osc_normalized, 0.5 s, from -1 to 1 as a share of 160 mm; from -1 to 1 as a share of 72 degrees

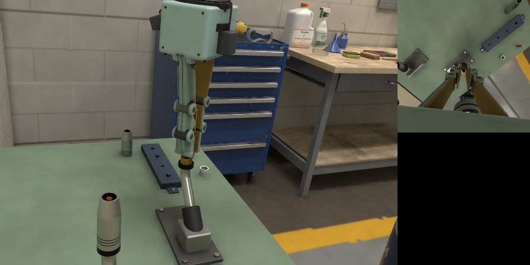R 527 82 182, 0 0 -100, -6 -100 0, 15. Camera 295 646 461, 33 -86 -39, -91 -39 11

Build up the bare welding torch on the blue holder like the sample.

[0.000, 0.000, 0.000, 0.000, 0.000, -0.241, 0.90]
